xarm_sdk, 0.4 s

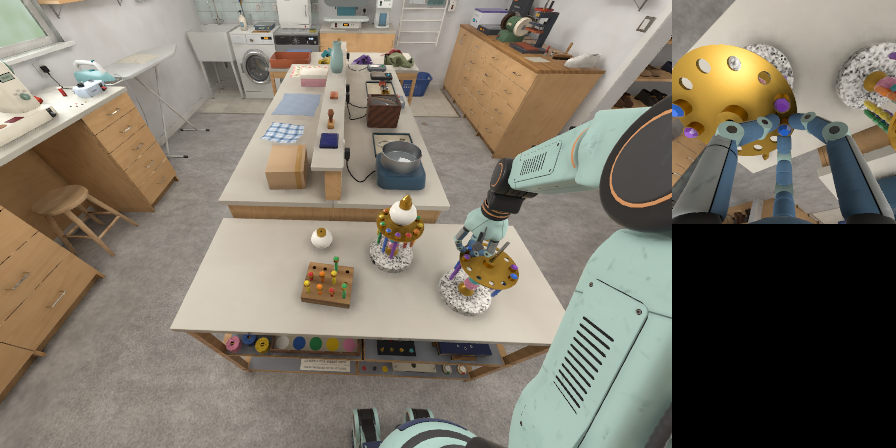R 440 -171 196, 2 -5 -100, 91 41 -1, 15, tips 0 -14 147, 13 7 147, -14 9 146. Base. Camera 51 210 742, 66 0 -75, 0 -100 0
arm.set_servo_cartesian([440.5, -171.4, 195.5, -179.7, 3.0, 114.4])
arm.set_gripper_position(89)
arm.move_thumb(0.0, -14.3, 146.8)
arm.move_index(13.2, 7.3, 147.0)
arm.move_middle(-14.4, 8.7, 146.3)
base.move(0.0, 0.0, 0.0)

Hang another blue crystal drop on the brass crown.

arm.set_servo_cartesian([440.0, -171.5, 202.1, -179.7, 3.0, 114.4])
arm.set_gripper_position(1)
arm.move_thumb(0.0, -13.9, 146.3)
arm.move_index(11.6, 6.7, 146.5)
arm.move_middle(-13.0, 8.1, 145.8)
